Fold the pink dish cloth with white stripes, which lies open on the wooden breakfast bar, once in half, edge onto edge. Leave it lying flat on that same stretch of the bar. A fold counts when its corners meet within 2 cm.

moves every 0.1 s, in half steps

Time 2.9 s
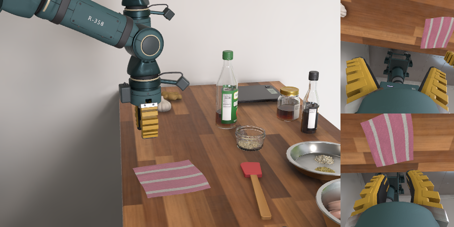C521 R484597487500600499527499404036e412514451 L476566541500600500513500401087e393509558

R513570582502492499500
R511572570502494499500
R511568555502496499500
R507560542
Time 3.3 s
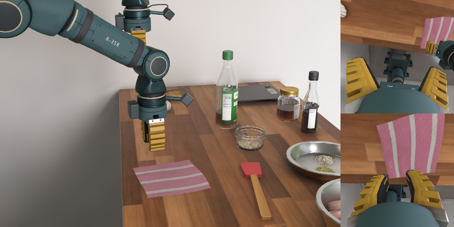C521 R486610499499600500531500405036e421523461 L476566541500600500513500401087e393509558

R504548528
R502530514
R500514506
R500502500
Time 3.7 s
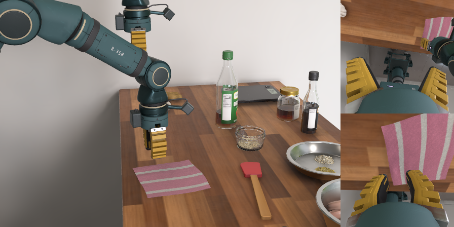C521 R486617504500600500531500405036e423527465 L476566541500600500513500401087e393509558

hold
hold
hold
R514508504
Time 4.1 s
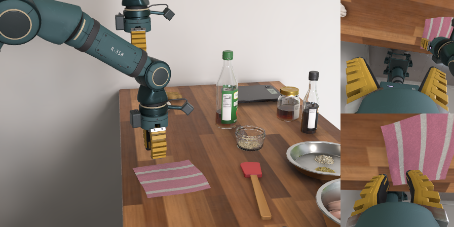C521 R486617503500600500531500405036e423527465 L476566541500600500513500401087e393509558

R525520507
R527534506
R520540504
R511538501
